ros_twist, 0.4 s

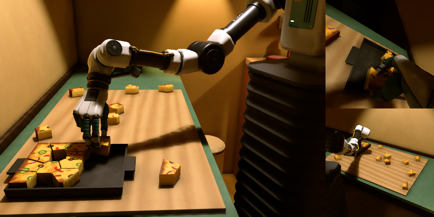R 638 -102 70, -2 3 -100, 58 81 1, 45, tips 16 13 125, 24 74 126, 6 72 125, -10 43 56, -22 42 51. Base. Camera 777 632 439, -38 -85 -36, -91 40 1

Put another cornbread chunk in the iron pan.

twist: {linear: {x: 0.000, y: -0.004, z: -0.031}, angular: {x: 0.00, y: 0.00, z: 0.00}}
gripper: {position: 0.030}
thumb: {thumb_x: 0.000, thumb_y: 0.000, thumb_z: 0.000}
index: {index_x: 0.000, index_y: 0.000, index_z: 0.000}
middle: {middle_x: 0.000, middle_y: 0.000, middle_z: 0.000}
ring: {ring_x: 0.000, ring_y: 0.000, ring_z: 0.000}
little: {little_x: 0.000, little_y: 0.000, little_z: 0.000}
cmd_vel: {linear: {x: 0.000, y: 0.000}, angular: {z: 0.000}}
